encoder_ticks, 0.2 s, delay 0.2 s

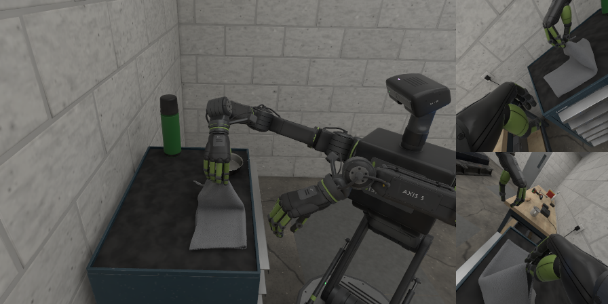R joints 113 66 -87 79 117 -76 -28, 518 -352 150, 9 10 -99, 70 70 14, 0, tips 13 40 124, 22 52 126, 3 54 126, -12 47 121, -28 49 109. L joints 112 12 -89 80 89 -57 31, 535 -107 141, 12 -12 -99, -71 69 -17, 26, tips 15 -26 124, 21 -67 125, 4 -68 125, -13 -68 122, -27 -69 110. Torso joints 348. Camera 1040 188 673, -61 -62 -49, -72 70 2
3333,2797,1057,2946,3382,1184,1726,0,13,40,124,22,52,126,3,54,126,-12,47,121,-28,49,109,3327,2185,1031,2964,3056,1401,2402,26,15,-26,124,21,-67,125,4,-68,125,-13,-68,122,-27,-69,110,348

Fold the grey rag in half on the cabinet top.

3249,2744,1056,2952,3364,1312,1741,0,20,76,106,19,29,116,5,42,121,-12,47,122,-28,49,109,3327,2184,1031,2964,3056,1401,2403,26,15,-26,124,21,-67,125,4,-68,125,-13,-68,122,-27,-70,110,348
